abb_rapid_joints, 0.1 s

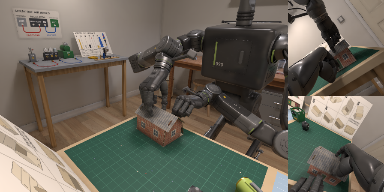R joints 75 26 -64 112 43 -88 72, 508 -13 84, -1 21 -98, 100 9 0, 29, tips 15 16 125, 15 77 125, 6 44 75, -10 40 66, -21 39 60. L joints 35 17 -76 123 -51 -90 70, 440 -1 29, 73 1 -69, -69 -1 -73, 0, tips 21 -44 80, 17 -47 124, 6 -44 74, -10 -41 66, -23 -39 59. Torso joints 205. Base. Camera 864 348 339, -59 -72 -38, -78 62 3
T_ROB_R: MoveAbsJ [74.6,25.9,-64.2,111.5,43.2,-88.2,71.6], vmax, fine, tool0;
T_ROB_R: g_MoveTo 28.9;
T_ROB_R: Set_thumb [15.0,16.4,124.8];
T_ROB_R: Set_index [15.2,76.9,125.2];
T_ROB_R: Set_middle [6.2,43.7,74.5];
T_ROB_R: Set_ring [-9.9,40.5,66.1];
T_ROB_R: Set_little [-21.4,39.0,60.0];
T_ROB_L: MoveAbsJ [34.9,16.7,-75.8,122.9,-50.6,-90.2,69.6], vmax, fine, tool0;
T_ROB_L: g_MoveTo 0.0;
T_ROB_L: Set_thumb [21.3,-44.3,80.1];
T_ROB_L: Set_index [17.3,-47.2,124.3];
T_ROB_L: Set_middle [6.1,-43.5,74.5];
T_ROB_L: Set_ring [-10.2,-40.6,65.8];
T_ROB_L: Set_little [-22.5,-38.7,59.5];
Set_torso [205.2];
Set_base [0.0,0.0,0.0];

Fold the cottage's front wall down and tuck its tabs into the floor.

T_ROB_R: MoveAbsJ [74.5,25.9,-64.3,111.5,43.4,-88.3,71.6], vmax, fine, tool0;
T_ROB_R: g_MoveTo 26.5;
T_ROB_R: Set_thumb [15.1,16.4,124.8];
T_ROB_R: Set_index [15.6,72.2,124.7];
T_ROB_R: Set_middle [6.2,43.7,74.9];
T_ROB_R: Set_ring [-9.9,40.5,66.6];
T_ROB_R: Set_little [-21.1,38.8,60.4];
T_ROB_L: MoveAbsJ [34.7,16.6,-76.3,124.5,-51.3,-90.8,68.5], vmax, fine, tool0;
T_ROB_L: Set_thumb [21.2,-44.4,80.2];
T_ROB_L: Set_index [16.6,-51.7,125.5];
T_ROB_L: Set_middle [5.7,-43.6,74.2];
T_ROB_L: Set_ring [-10.2,-40.3,66.3];
T_ROB_L: Set_little [-22.5,-38.7,59.4];
